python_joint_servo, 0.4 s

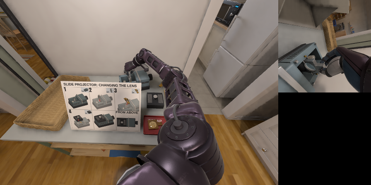R joints 52 60 -37 55 97 -63 -91, 572 -467 153, 39 -24 -89, 50 86 -1, 8, tips 12 28 105, 20 48 105, 5 48 106, -8 36 47, -18 35 43. Torso joints 671. Base. Head -48 47. Camera 104 -62 611, 45 -50 -74, -74 -67 0
arm.servo_j([0.900, 1.044, -0.638, 0.953, 1.686, -1.095, -1.589])
arm.gripper.move(0.008)
arm.move_thumb(0.012, 0.028, 0.105)
arm.move_index(0.020, 0.048, 0.105)
arm.move_middle(0.005, 0.048, 0.106)
arm.move_ring(-0.008, 0.036, 0.047)
arm.move_little(-0.018, 0.035, 0.043)
torso.move(0.671)
base.move(0.000, 0.000, 0.000)
head.move(-0.835, 0.828)

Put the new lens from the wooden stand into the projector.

arm.servo_j([0.879, 1.033, -0.633, 0.937, 1.691, -1.079, -1.611])
arm.gripper.move(0.000)
arm.move_thumb(0.013, 0.038, 0.102)
arm.move_index(0.018, 0.042, 0.104)
arm.move_middle(0.005, 0.042, 0.103)
arm.move_ring(-0.009, 0.036, 0.047)
